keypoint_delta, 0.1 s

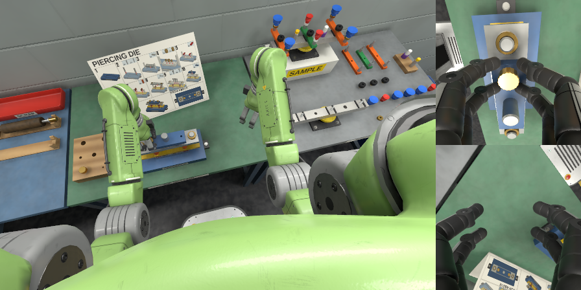R 130 658 398, 0 100 1, -51 1 -86, 60, tips 18 -38 146, 18 38 147, -18 38 147, -18 -38 147. L -255 695 308, 0 100 0, -16 0 99, 19, tips 18 17 146, 18 -18 147, -18 -17 146, -18 17 146. Base. Head -13 67. Camera 847, 0 92 39, 100 0 0

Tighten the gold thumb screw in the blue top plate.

R500500500502500503497500496t500500500i500500500m500500500r500499500 L500501500483499493516499507t500500500i500500500m500500500r500501500 E500500
